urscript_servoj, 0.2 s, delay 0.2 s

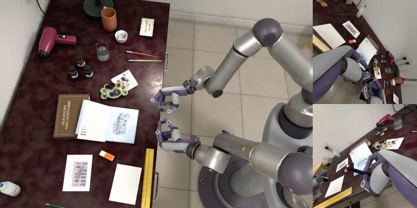R joints -9 49 116 -21 -39 69, 615 -23 95, 19 89 -42, 94 -29 -18, 0, tips 16 40 114, 24 58 114, 5 32 79, -11 28 70. L joints -16 35 124 4 -35 82, 590 59 181, 47 -85 -23, -71 -52 47, 0, tips 17 -40 137, 23 -62 138, 5 -33 85, -11 -29 75. Camera 587 462 1121, 5 -45 -89, -97 -23 7
servoj([-0.1569, 0.8611, 2.0258, -0.3750, -0.6826, 1.2085]) # right
rq_move(255) # right
set_thumb([0.016, 0.040, 0.114]) # right
set_index([0.024, 0.058, 0.114]) # right
set_middle([0.005, 0.032, 0.079]) # right
set_ring([-0.011, 0.028, 0.070]) # right
servoj([-0.2777, 0.6145, 2.1698, 0.0704, -0.6070, 1.4269]) # left
rq_move(255) # left
set_thumb([0.017, -0.040, 0.137]) # left
set_index([0.023, -0.062, 0.138]) # left
set_middle([0.005, -0.033, 0.085]) # left
set_ring([-0.011, -0.029, 0.075]) # left

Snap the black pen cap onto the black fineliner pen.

servoj([-0.1238, 0.8651, 2.0392, -0.4902, -0.7039, 1.3572]) # right
set_thumb([0.018, 0.054, 0.103]) # right
set_index([0.023, 0.048, 0.108]) # right
set_ring([-0.011, 0.028, 0.071]) # right
servoj([-0.3333, 0.6398, 2.1537, 0.1370, -0.6238, 1.4119]) # left
set_thumb([0.019, -0.046, 0.135]) # left
set_index([0.023, -0.057, 0.137]) # left
